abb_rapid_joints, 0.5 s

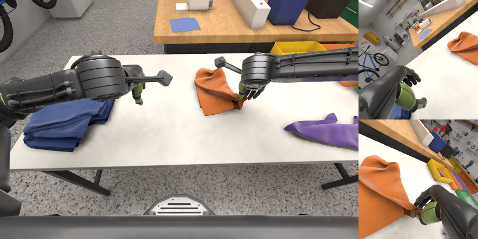R joints 111 44 -123 115 57 -80 113, 501 -240 81, 4 -3 -100, 82 -57 5, 3, tips 15 41 122, 21 58 125, 4 58 125, -13 55 122, -27 56 109. L joints 77 40 -69 135 42 -105 83, 435 121 161, 18 1 -98, -98 -6 -18, 44, tips 15 -17 124, 21 -76 126, 4 -76 125, -13 -78 121, -27 -79 110. Torso joints 350. Base. Head 0 55. Camera 95 0 507, 57 0 -82, 0 -100 0
T_ROB_R: MoveAbsJ [110.8,43.8,-123.0,115.3,56.7,-79.5,112.8], vmax, fine, tool0;
T_ROB_R: g_MoveTo 2.6;
T_ROB_R: Set_thumb [14.7,40.6,122.5];
T_ROB_R: Set_index [20.7,58.2,125.1];
T_ROB_R: Set_middle [3.9,58.3,124.5];
T_ROB_R: Set_ring [-12.6,54.6,122.0];
T_ROB_R: Set_little [-27.4,56.0,108.8];
T_ROB_L: MoveAbsJ [76.7,40.3,-69.3,134.7,42.1,-105.1,82.6], vmax, fine, tool0;
T_ROB_L: g_MoveTo 44.1;
T_ROB_L: Set_thumb [14.8,-17.3,124.3];
T_ROB_L: Set_index [21.0,-76.3,125.6];
T_ROB_L: Set_middle [4.0,-76.4,125.4];
T_ROB_L: Set_ring [-12.6,-77.6,121.2];
T_ROB_L: Set_little [-27.5,-79.1,109.7];
Set_torso [349.8];
Set_base [0.0,0.0,0.0];
Set_head [-0.1,55.1];

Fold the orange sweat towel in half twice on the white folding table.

T_ROB_R: MoveAbsJ [113.1,50.0,-124.3,113.6,54.3,-69.3,97.9], vmax, fine, tool0;
T_ROB_R: g_MoveTo 0.0;
T_ROB_R: Set_thumb [16.7,52.6,118.5];
T_ROB_R: Set_index [20.1,49.3,122.1];
T_ROB_R: Set_middle [3.9,54.3,123.5];
T_ROB_R: Set_ring [-12.6,54.2,121.9];
T_ROB_R: Set_little [-27.4,55.1,108.9];
T_ROB_L: MoveAbsJ [83.4,24.7,-81.0,122.8,43.5,-105.3,93.9], vmax, fine, tool0;
T_ROB_L: g_MoveTo 43.8;
T_ROB_L: Set_thumb [14.9,-17.0,124.3];
T_ROB_L: Set_index [21.0,-76.8,125.6];
T_ROB_L: Set_middle [4.0,-76.3,125.4];
T_ROB_L: Set_ring [-12.6,-76.6,121.2];
T_ROB_L: Set_little [-27.5,-78.1,109.7];
Set_torso [348.7];
